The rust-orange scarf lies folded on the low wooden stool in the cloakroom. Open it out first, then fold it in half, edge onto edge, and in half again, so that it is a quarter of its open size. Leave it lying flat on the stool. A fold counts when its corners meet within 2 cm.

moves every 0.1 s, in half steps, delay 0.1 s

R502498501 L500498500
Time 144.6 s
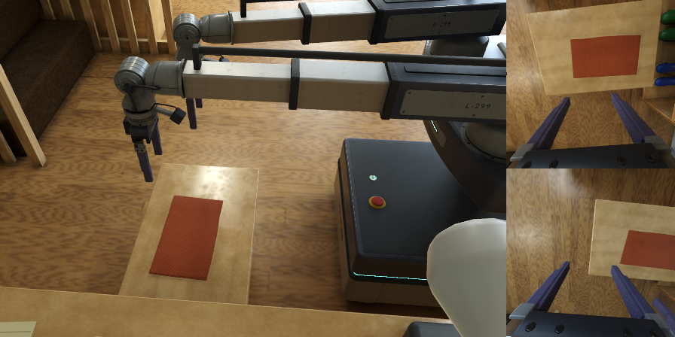C545 R463677475500600500493500400080e488614479 L442677428500600500493500400080e467614426

R511498522500504500500 L505498493
R529498561500510500500 L511498481500500500497
R542498587500514500500 L515496471
R549498594500516500500 L515498467500502500496
R552498591500516500500 L515498467
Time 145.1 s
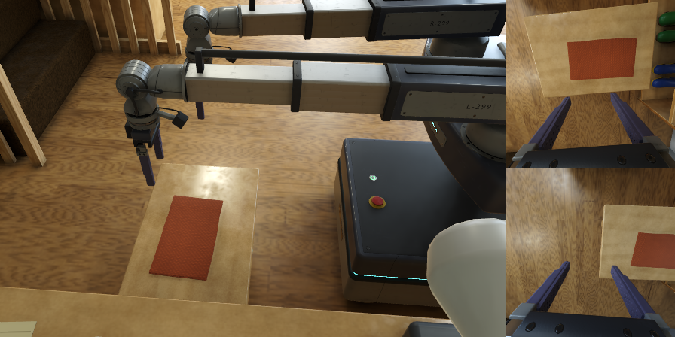C545 R470677491500600500484500401080e495614492 L445677423500600500492500400076e470614421

R556498589500516500500 L515498467
R558498588500516500500 L514498469
R561498585500516500500 L514498469499500502497
R565498583500516500500 L515498467
R567498580502516501500 L515498467
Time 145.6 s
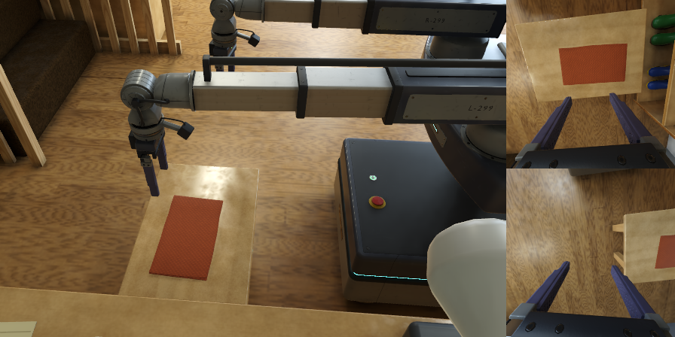C545 R485677513500600499470499405080e510614511 L448677414500600500492500400073e474614414

R571498577503518499500 L514498469500502500500
R573498574501518498500 L516498470
R576498569500518500500 L517498468
R579498566500516500500 L514498469498500499496
R583498564501518498500 L514498469
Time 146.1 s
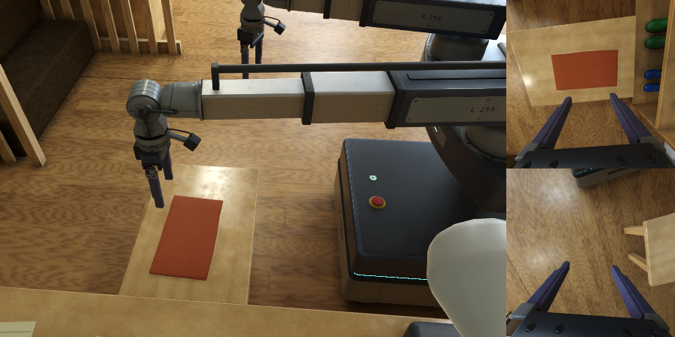C545 R502677530499600499457499410080e525614523 L452677407500600500491500400073e477614409

R585498560501518498500 L515498467500502500495
R588498555500518500500 L515498467
R590498552500518500500 L514498469
R591498548503520499500 L514498469
R593498544503520499500 L514498469498500499497
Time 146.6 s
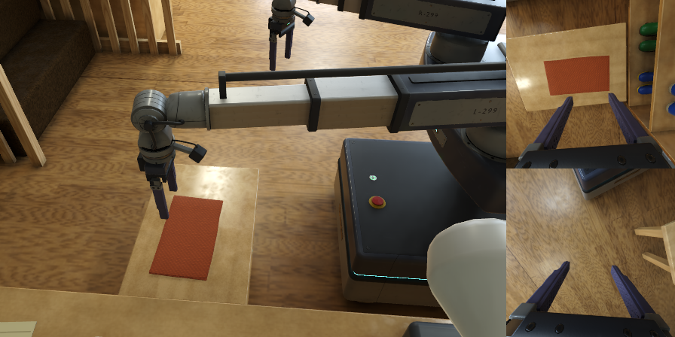C545 R525677545500600499442499418080e546614535 L456677399500600500490500401068e480614402

R595498538501520498500 L514498469
R598498533500520500500 L514498469
R576498523500516500500 L512498475
R538498509
hold
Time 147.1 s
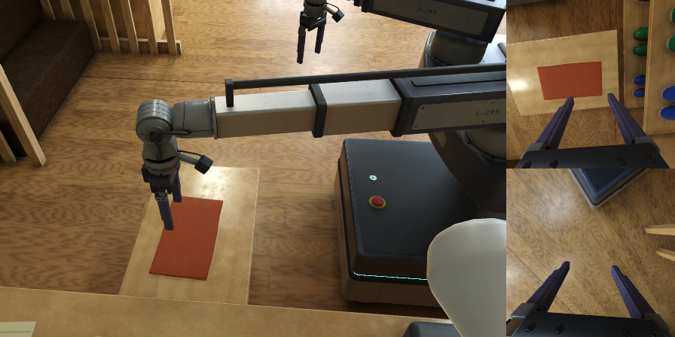C545 R547677554499600499430499429080e569614540 L459677391500600499490499401065e484614395

hold
L500498500
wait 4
R500500500
R500506500e498508499 L501506498e503508499
R500520500e498520499 L501520498e503520499
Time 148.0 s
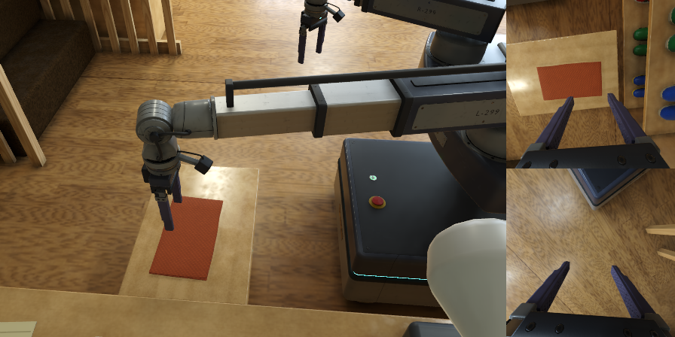C545 R547677554500600500430500428080e568614540 L459677391500600499490499401065e484614395

R500534500e498536499 L500534500e503536499
R500546500e500542500 L500546500e502542501
R500556500e500546500 L500556500e502546501
R500560500e500548500 L500560500e503548499
R500556500e500546500 L500556500e503546499
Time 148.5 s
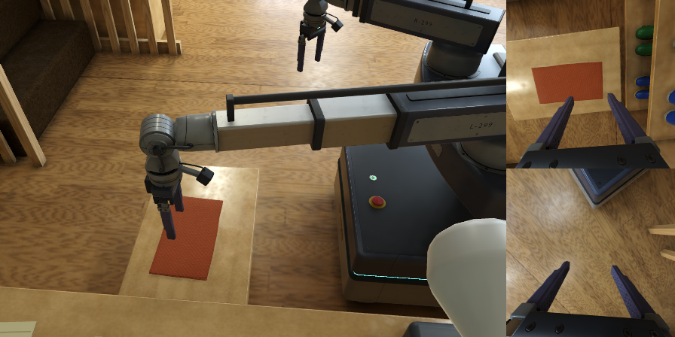C545 R547686554500600500430500428080e568623540 L459686391500600499490499401065e484623395

R500558500e500546500 L500558500e503546499
R500558500e500546500 L500558500e503546499
R500558500e500546500 L500558500e502546501
R500558500e500546500 L500558500e502546501
R502558501e500546500 L502558501e503546499
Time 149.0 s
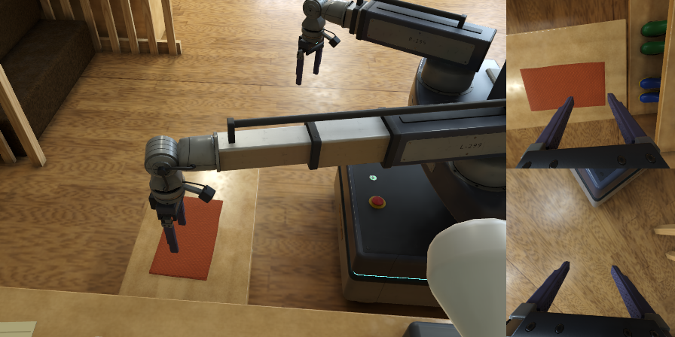C545 R547700554500600500430500428080e568638540 L459700391500600499490499401065e484638395

R502558501e500546500 L502558501e503546499
R500556500e500546500 L500556500e503546499
R500548500e498546499 L500548500e502546501
R500532500e498534499 L500532500e502534501
hold
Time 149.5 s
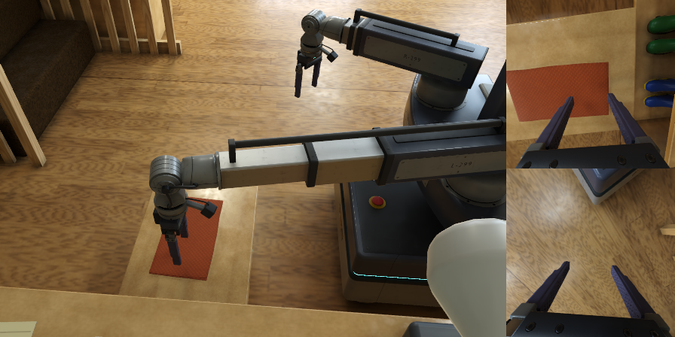C545 R547711554500600500430500428080e568648540 L459711391500600499490499401065e484648395

hold
hold
hold
R500500500 L500500500
hold
R500502500 L500502500
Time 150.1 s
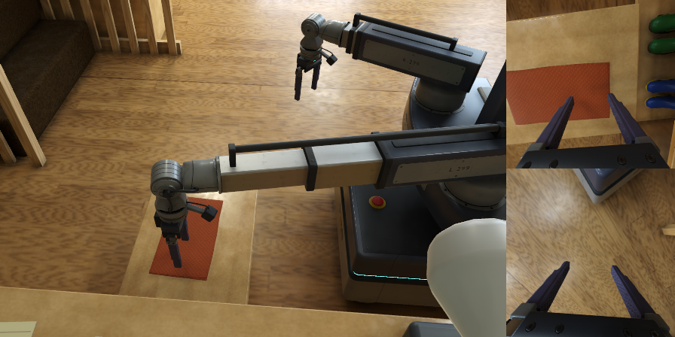C545 R547713554500600500430500428080e568650540 L459713391500600499490499401065e484650395

R500502500 L500502500
R500504500 L500504500
R500504500 L500504500
R501504498 L500504500
R501504498 L501504498
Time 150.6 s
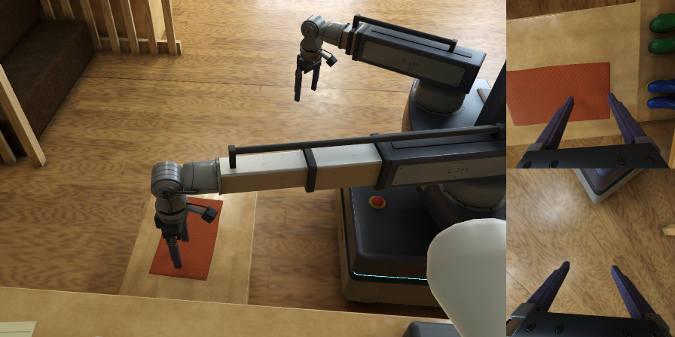C545 R547714554500600500430500428080e568651540 L459714391500600499490499401065e484651395

R500506500 L501506498
R500508500 L500508500
R500508500 L500508500
R500508500 L500508500
R500508500 L500508500
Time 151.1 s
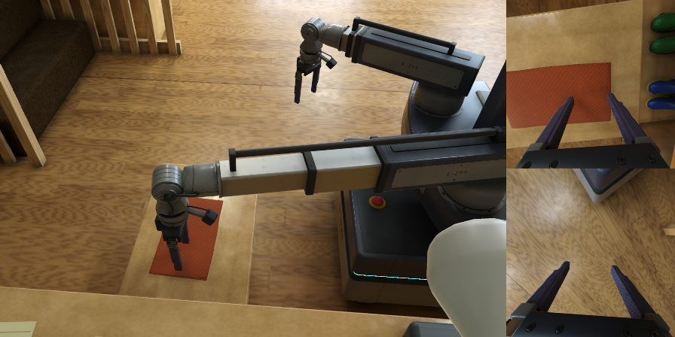C545 R547716554500600500430500428080e568654540 L459716391500600499490499401065e484654395

R500508500 L500508500
R500508500 L500508500
R500510500 L500510500
R500510500 L500510500
R500510500 L500510500
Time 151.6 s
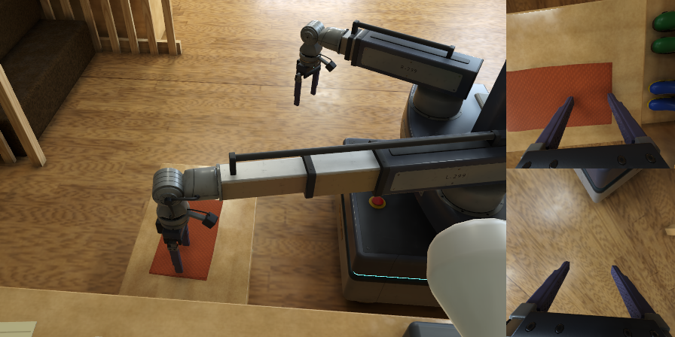C545 R547719554500600500430500428080e568656540 L459719391500600499490499401065e484656395

R500508500 L500508500
R500510500 L500510500
R500510500 L500510500
R502508501 L500508500
R500498500 L500498500
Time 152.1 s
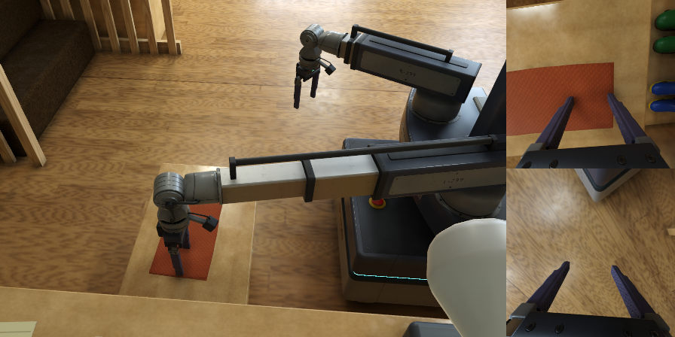C545 R547721554500600500430500428080e568659540 L459721391500600499490499401065e484659395

hold
hold
hold
hold
L501498503500500500493
L500498507499500502490
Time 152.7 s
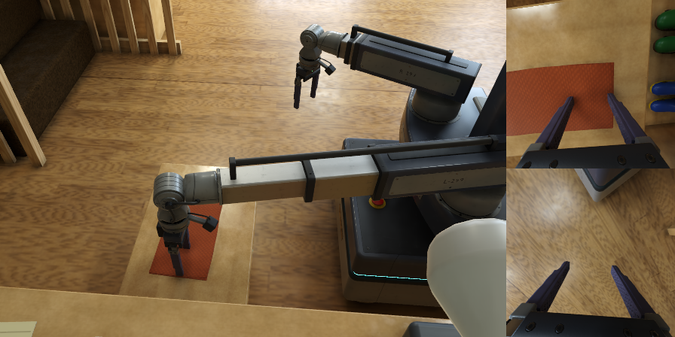C545 R547721554500600500430500428080e568659540 L459721391500600499490499401065e484659395

L500498510499500502490
L502498511500500500490
L502500511500500500500
L502498508499500502490
L500498510499500502490
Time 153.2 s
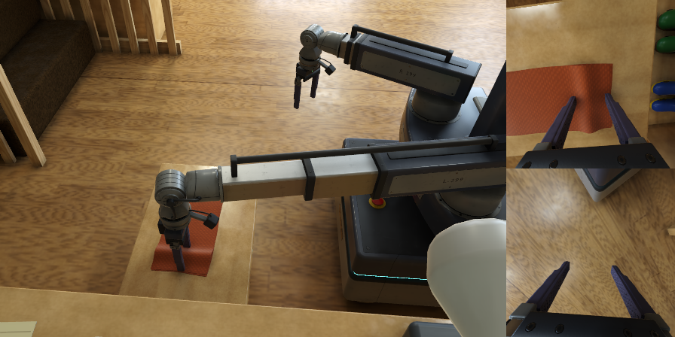C545 R547721554500600500430500428080e568659540 L459721394500600499490499401047e484659397

L502498508498500499490
L500500510498500499490
L500500507500500500490
L502498508499500502490
L502498508497500501490
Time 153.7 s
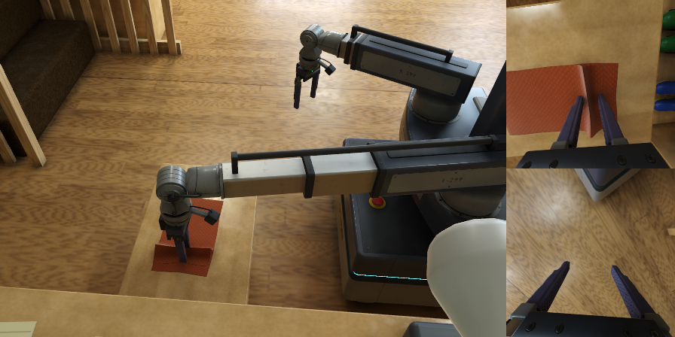C545 R547721554500600500430500428080e568659540 L459721396500600498490498401025e485659400

L502498508497500501490
L500498507498500499491
L502498508
L502498508499500502495
L500498510499500502500
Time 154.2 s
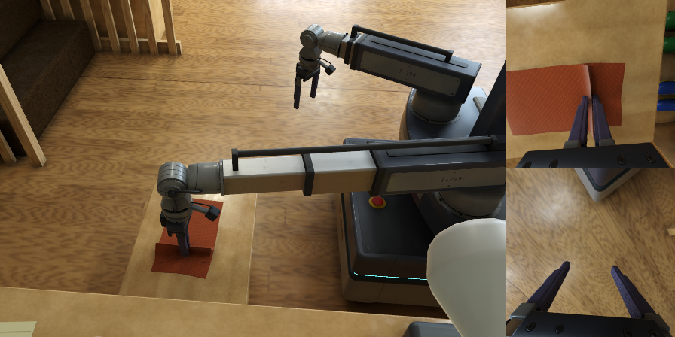C545 R547721554500600500430500428080e568659540 L460721398500600497490497401004e484659402

hold
L499498504
hold
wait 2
R500496500 L502496501
R500490500 L502490501
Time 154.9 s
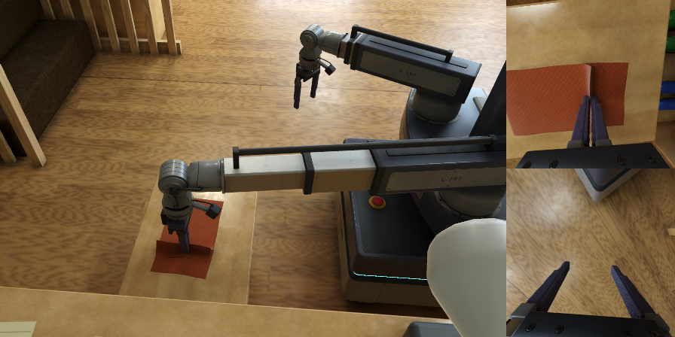C545 R547721554500600500430500428080e568658540 L460721399500600496490496401003e485658403

R500486500 L500486500
hold
hold
hold
L500496500484500501500
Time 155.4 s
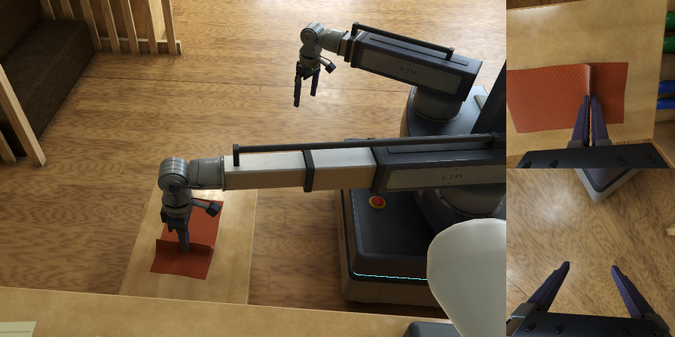C545 R547720554500600500430500428080e568657540 L460720399499600496490496401003e485657403

L500492500469500503500
L501484503461500505500
L501478503461500505500
L501472506461500505500
L502468508461500505500
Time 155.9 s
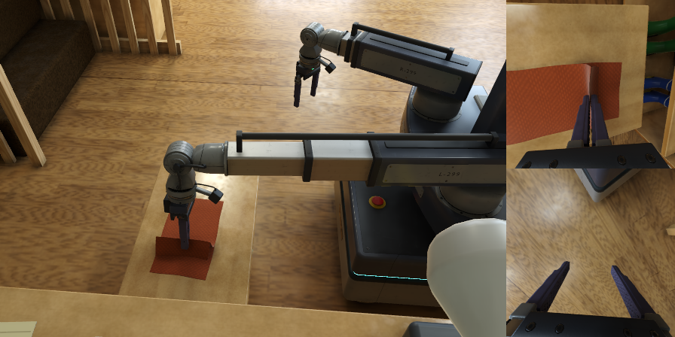C545 R547720554500600500430500428080e568657540 L460717399497596472491472404003e487657416

L501462513461500505500
L502456518462500503500
L502450528461500505500
L503446541461500505500
L506444555462500503500
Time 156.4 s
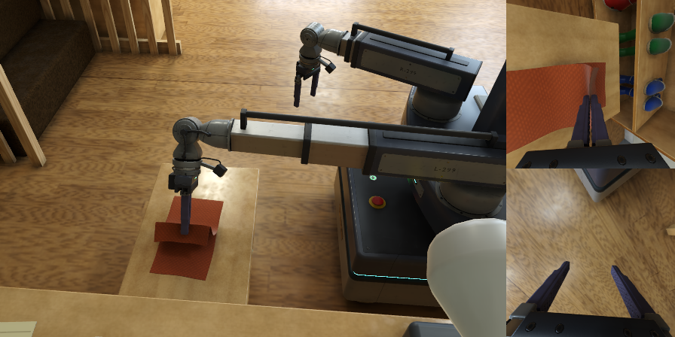C545 R547720554500600500430500428080e568657540 L460708404494581441492441420003e489657436

L505444567464500502500
L507448575469500503500
L508454581474500502500
L507462585479500503500
L507470589484500501500
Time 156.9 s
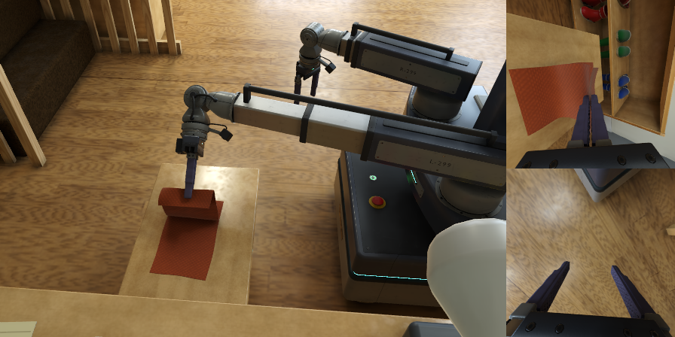C545 R547720554500600500430500428080e568657540 L462694423492558419494419442003e491657467

L508478591489502505500
L508484591494504508500
L509492593498504511500
L509498593502506511500
L507506592506506509500
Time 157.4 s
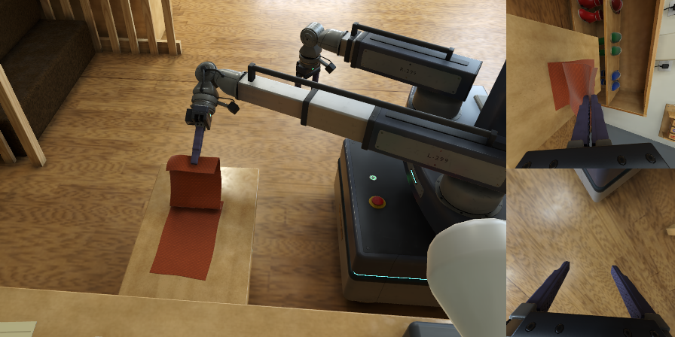C545 R547720554500600500430500428080e568657540 L464690445487552416497415448003e494657486

L507514592510506507500
L507524592515504506500
L508532591519502501500
L507544585524500493500
L506552579531498487500
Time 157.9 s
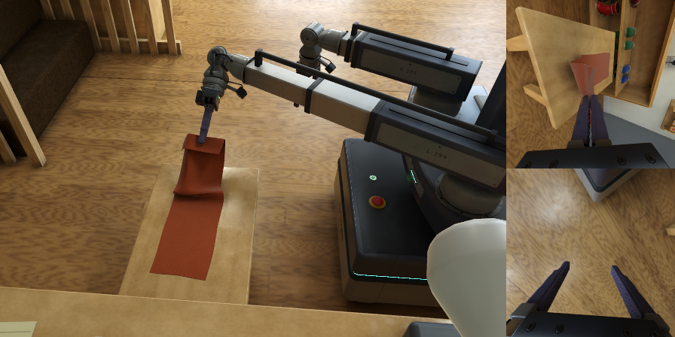C545 R547720554500600500430500428080e568657540 L466695471481561423499422438003e498657506

L504554561534494482500
L504552544534494479500
L502550528536496483500
L503548521538498490500
L501544513541500494500
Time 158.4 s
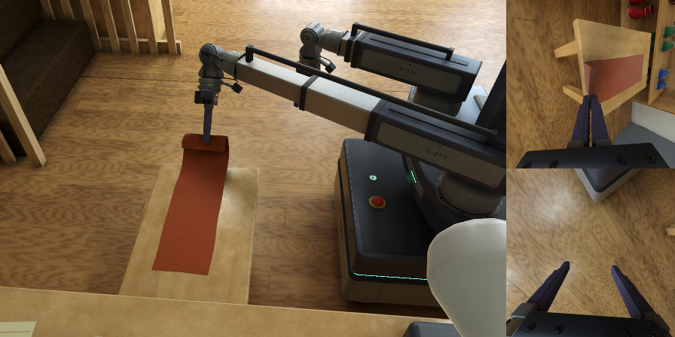C545 R547720554500600500430500428080e568657540 L466707484493580441492441420003e492657506

L501536506538500494513
L502520501524500497500
L500506500510500500500
hold
L500498500500500500516
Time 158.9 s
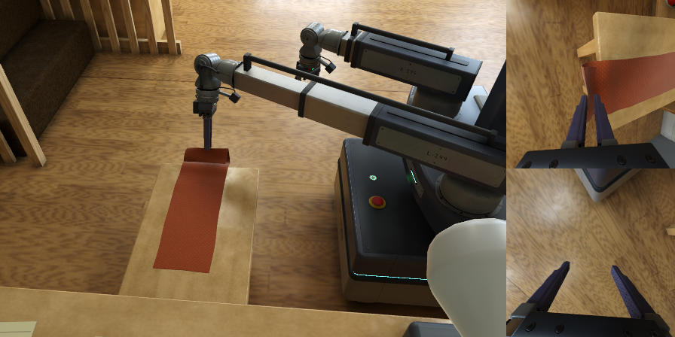C545 R547720554500600500430500428080e568657540 L467715486496593462491462408016e491657496

L500498500
hold
hold
L500498500500500500513
hold
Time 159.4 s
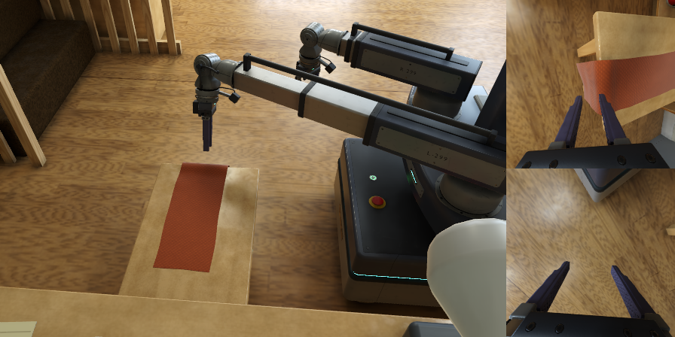C545 R547720554500600500430500428080e568657540 L467715486496593462491462408036e491657496

hold
hold
L501498498500500500505
hold
hold
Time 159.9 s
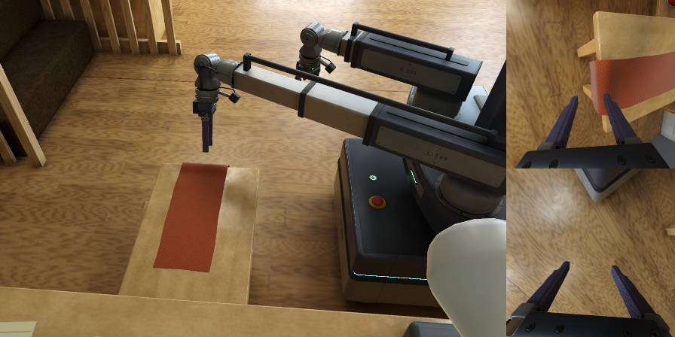C545 R547720554500600500430500428080e568657540 L467715486496593462491462408049e491657496

hold
hold
hold
hold
hold
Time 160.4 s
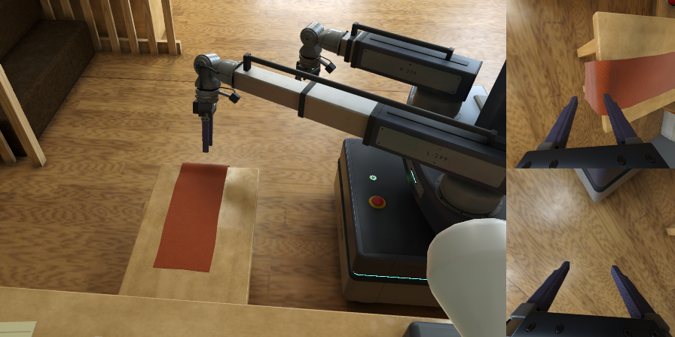C545 R547720554500600500430500428080e568657540 L467715486496593462491462408049e491657496

hold
hold
L499484497486498503500
L499472487472496502500
L497474459474498502500
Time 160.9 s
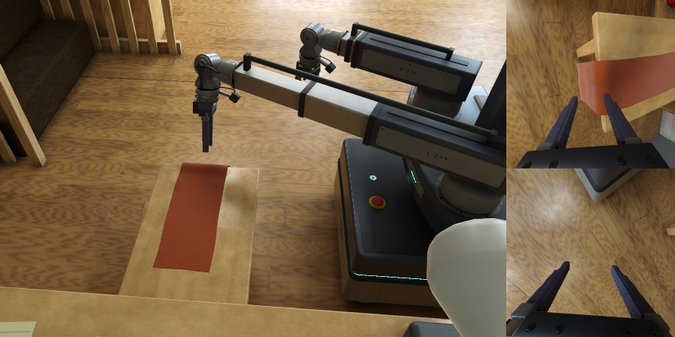C545 R547720554500600500430500428080e568657540 L467714485496591459491459409049e491657498

L493484422487498501500
L492496398
L491502392503500499500
L491506390507500500500
L492506391508500498500
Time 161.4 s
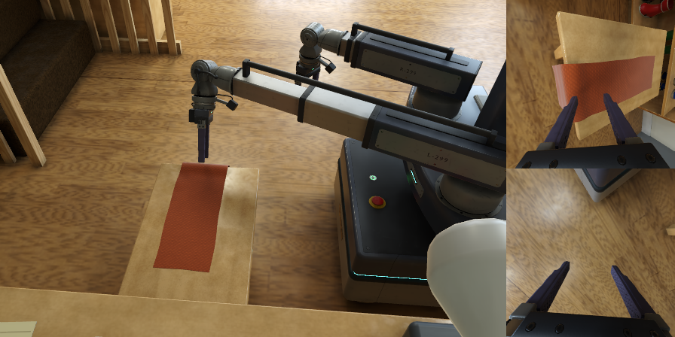C545 R547720554500600500430500428080e568657540 L465711463496587450493450414049e490657480

L492508388508500498500
L491508390510500500500
L491512392514500500500
L490516394520500499500
L492520395527500499500
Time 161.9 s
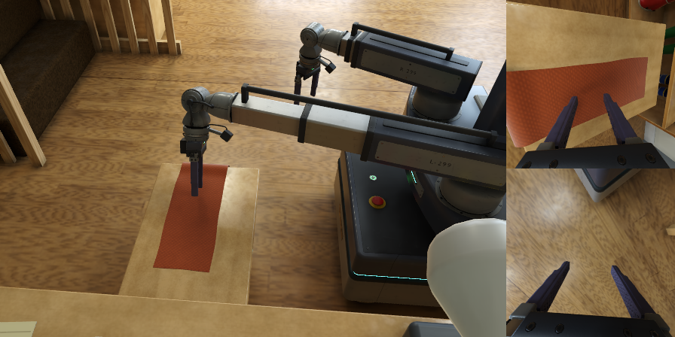C545 R547720554500600500430500428080e568657540 L463714435497592460493460409049e489657450

L491520399531500497500
L493518411534500496500
L493514422536500498500
L495508443533500498500
L496504463526500498500
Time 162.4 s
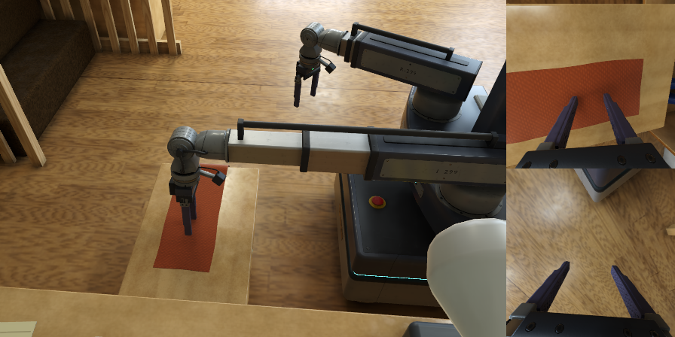C545 R547720554500600500430500428080e568657540 L461719414499599485492485401049e487657421

L500500483517500500500
L500498493510500500500
hold
hold
L500498500500500500500
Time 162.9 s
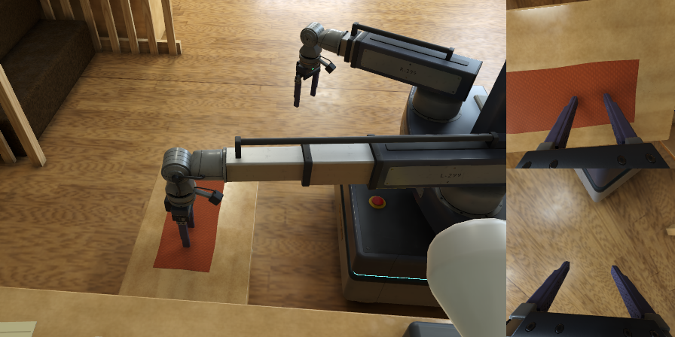C545 R547720554500600500430500428080e568657540 L461720408500600500492500400049e486657409

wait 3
R500500500 L500500500
R500502500 L500502500
R500506500 L500506500
R500506500 L500506500
R500506500 L500506500
R500506500 L500506500
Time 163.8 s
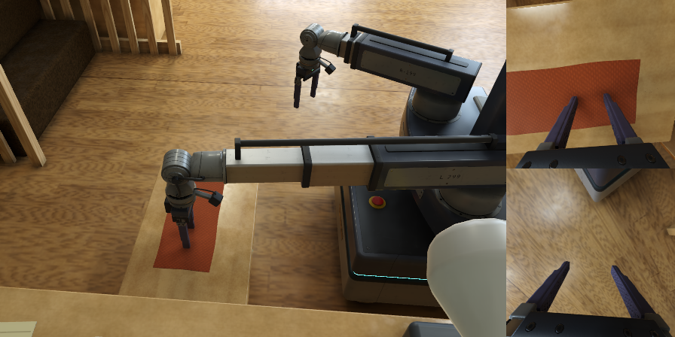C545 R547721554500600500430500428080e568658540 L461721408500600499492499400049e486658409

hold
R500498500 L500498500
hold
hold
hold
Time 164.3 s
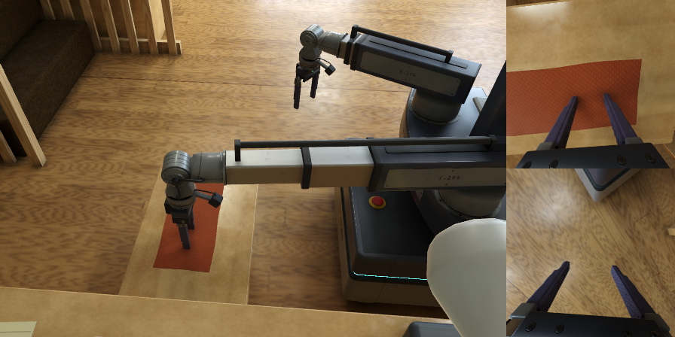C545 R547722554500600500430500428080e568659540 L461722408500600500492500400049e486659409

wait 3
R500500500 L500500500
hold
hold
L501500496
L498500474
L496500449
L495500433
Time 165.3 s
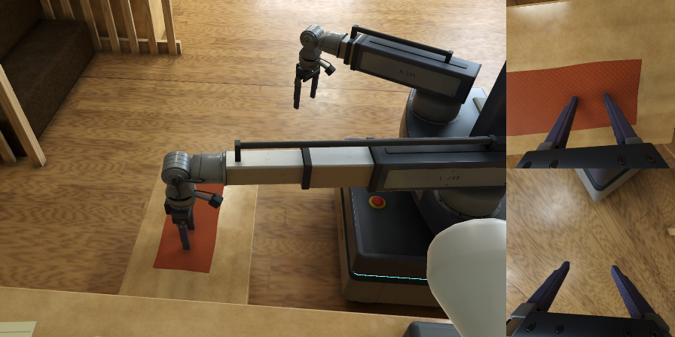C545 R547722554500600500430500428080e568659540 L460722406500600500492500400050e485659405

L493500432
L495500441
L495500451
L496500466
L497500479
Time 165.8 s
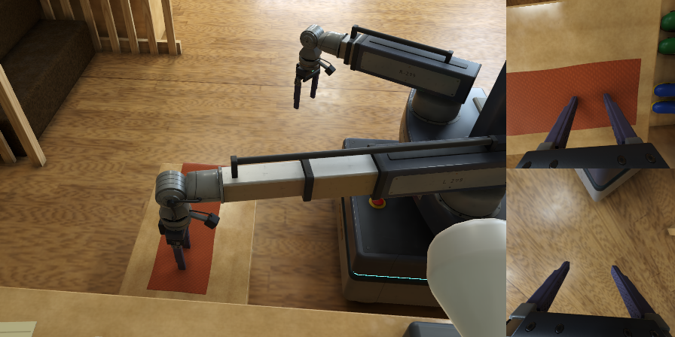C545 R547722554500600500430499428080e568659540 L459722393500600500492500400049e484659396

L499500487
hold
hold
L499500494
hold
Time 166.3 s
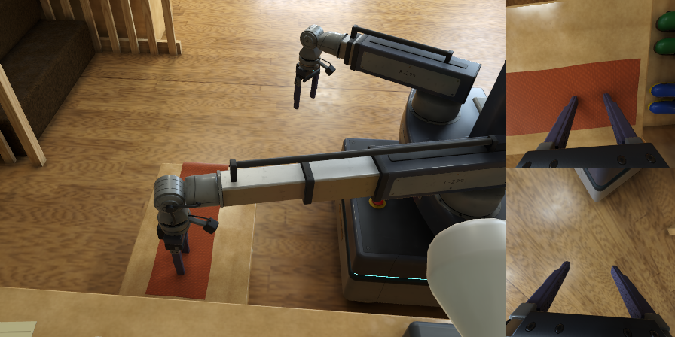C545 R547722554500600500430500428080e568659540 L459722390500600500492500400049e484659394

hold
hold
hold
hold
hold
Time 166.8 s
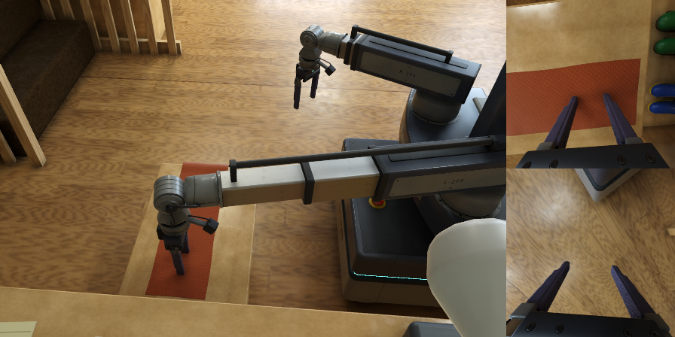C545 R547722554500600500430500428080e568659540 L459722390500600500492500400049e484659394

hold
hold
hold
hold
hold
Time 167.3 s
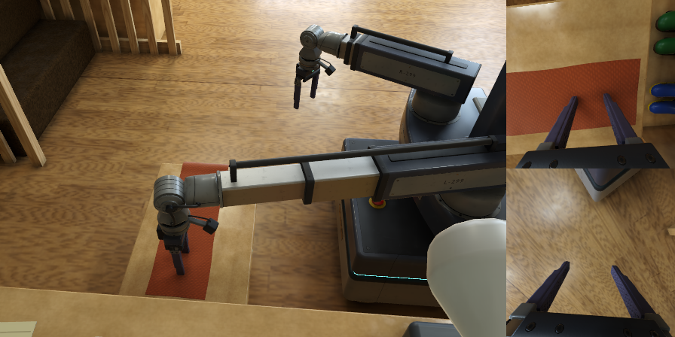C545 R547722554500600500430500428080e568659540 L459722390500600500492500400049e484659394

hold
hold
L499500480
L498500464
L496500456
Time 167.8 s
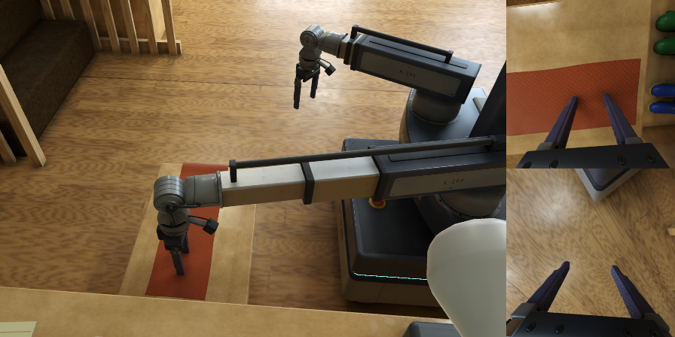C545 R547722554500600500430500428080e568659540 L459722388500600500492500400049e484659391

L495500458500500500500
L494500455
L497500459
L498500472
L500500486499500502500
